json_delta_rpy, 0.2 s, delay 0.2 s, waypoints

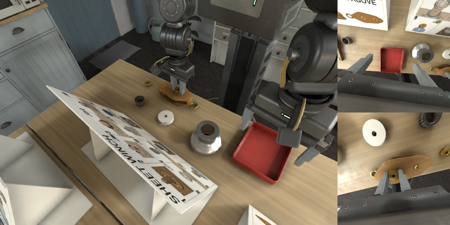R 449 17 59, 0 0 -100, 10 -100 0, 26. L 524 372 192, 0 0 -100, 0 -100 0, 110. Base. Camera 795 388 546, -39 -50 -78, -73 68 -8

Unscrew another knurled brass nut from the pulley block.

{"right": {"position": {"x": 0.0, "y": 0.4, "z": -0.5}, "rotation": {"roll": 0.0, "pitch": 0.0, "yaw": -0.2}, "grip": 0.38}, "left": {"position": {"x": 0.7, "y": -0.1, "z": 0.1}}}
